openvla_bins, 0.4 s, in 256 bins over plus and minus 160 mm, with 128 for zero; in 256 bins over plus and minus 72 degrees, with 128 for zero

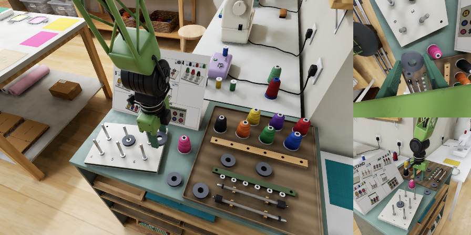R -55 67 663, 6 68 73, 34 -70 63, 51. Camera 683, -6 -68 -73

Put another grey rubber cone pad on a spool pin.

81 134 146 128 128 128 97
